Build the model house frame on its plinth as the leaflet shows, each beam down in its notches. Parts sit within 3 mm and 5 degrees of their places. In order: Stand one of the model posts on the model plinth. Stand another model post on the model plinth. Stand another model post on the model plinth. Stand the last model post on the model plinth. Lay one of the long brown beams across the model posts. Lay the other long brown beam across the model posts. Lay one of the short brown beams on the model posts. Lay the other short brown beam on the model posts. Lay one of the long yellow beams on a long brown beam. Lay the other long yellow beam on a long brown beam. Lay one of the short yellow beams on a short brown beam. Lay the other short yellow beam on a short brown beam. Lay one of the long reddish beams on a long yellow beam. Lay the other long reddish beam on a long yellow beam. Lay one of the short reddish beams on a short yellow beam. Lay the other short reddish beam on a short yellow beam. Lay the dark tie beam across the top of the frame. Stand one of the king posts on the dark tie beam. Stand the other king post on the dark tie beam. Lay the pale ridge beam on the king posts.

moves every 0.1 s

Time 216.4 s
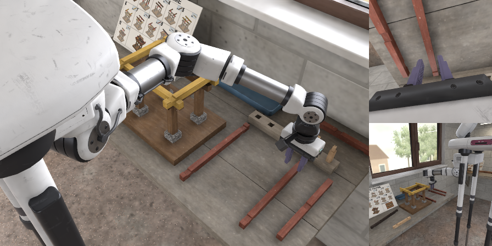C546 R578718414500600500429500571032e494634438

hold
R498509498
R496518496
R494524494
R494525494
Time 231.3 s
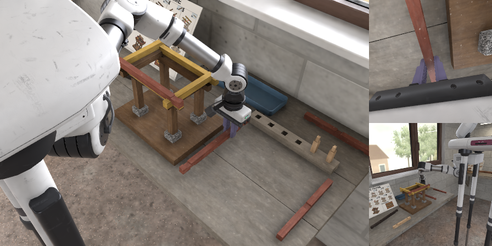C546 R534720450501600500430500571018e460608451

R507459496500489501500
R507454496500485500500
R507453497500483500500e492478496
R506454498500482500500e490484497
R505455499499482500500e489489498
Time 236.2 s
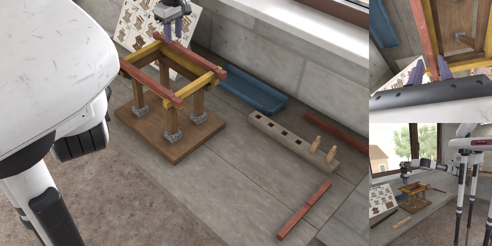C546 R488663502500600500428500431033e419594444

R500490500
hold
hold
hold
B504501500
B517501500
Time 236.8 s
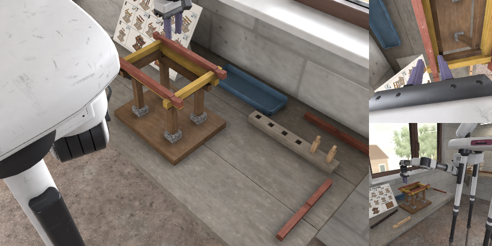C546 R488660502500600500428500431033e420593444

B533502500
B545502499
B548502499
B543502499
B529502500
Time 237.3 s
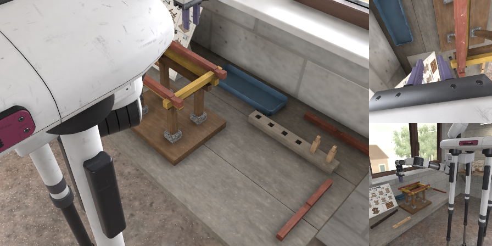C546 R504661518500600500428500431033e435593460

B512501500
hold
hold
hold
hold
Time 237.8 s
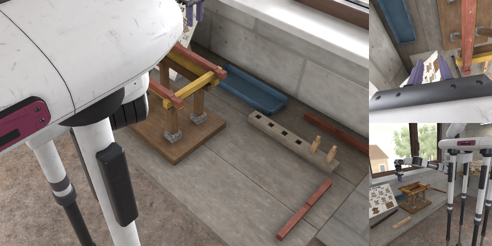C546 R505660520500600500428500431033e437593462

hold
hold
R513505493500500500497
R527512486501500499500
R539518480502500499507
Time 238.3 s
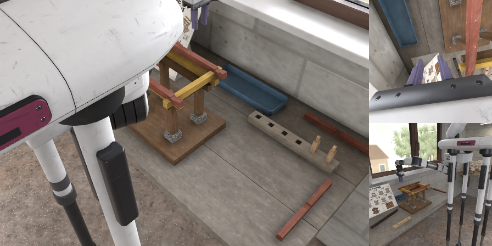C546 R511663517500600501428501431033e439594463

R544521476502500498500
R546523475502500497500
R546523476502500497500
R546522475503500497500
R546521475503500497500
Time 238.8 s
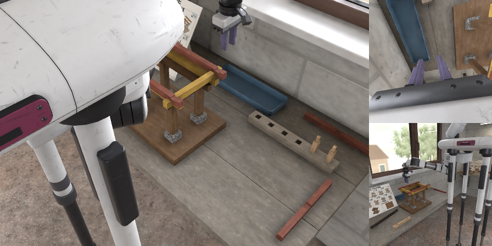C546 R533674506504600504428506431030e451597467

R546519475503500496500
R546519477503500496500
R547520477503500497500
R548521476502500497500
R547521475502500497500
